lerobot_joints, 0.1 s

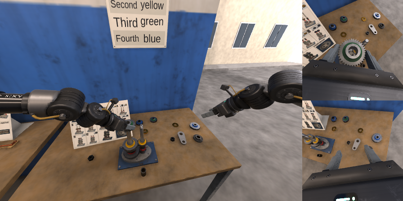R joints 129 78 -108 123 -65 2 -65, 511 -411 1114, 59 26 -76, 40 -91 0, 70. L joints 114 26 -111 116 -38 -14 -51, 562 27 1069, 45 -53 -72, -77 -64 0, 78. Torso joints 727. Base. Head -11 30. Camera 140 -18 1448, 85 -17 -50, -20 -98 0
{"right_j1.pos": 128.9, "right_j2.pos": 77.6, "right_j3.pos": -108.4, "right_j4.pos": 122.7, "right_j5.pos": -64.9, "right_j6.pos": 2.1, "right_j7.pos": -65.4, "right_grip.pos": 63, "left_j1.pos": 113.7, "left_j2.pos": 26.0, "left_j3.pos": -110.9, "left_j4.pos": 116.2, "left_j5.pos": -37.6, "left_j6.pos": -13.8, "left_j7.pos": -51.3, "left_grip.pos": 71, "t1.pos": 727.3, "forward.pos": 0.0, "left.pos": 0.0, "turn_left.pos": 0.0, "pan.pos": -11.4, "tilt.pos": 29.9}

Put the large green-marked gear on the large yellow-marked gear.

{"right_j1.pos": 129.0, "right_j2.pos": 77.7, "right_j3.pos": -108.3, "right_j4.pos": 122.8, "right_j5.pos": -64.9, "right_j6.pos": 2.1, "right_j7.pos": -65.3, "right_grip.pos": 63, "left_j1.pos": 112.5, "left_j2.pos": 26.1, "left_j3.pos": -111.2, "left_j4.pos": 116.5, "left_j5.pos": -37.0, "left_j6.pos": -15.2, "left_j7.pos": -52.0, "left_grip.pos": 53, "t1.pos": 727.5, "forward.pos": -0.3, "left.pos": 0.0, "turn_left.pos": 0.0, "pan.pos": -11.4, "tilt.pos": 29.9}
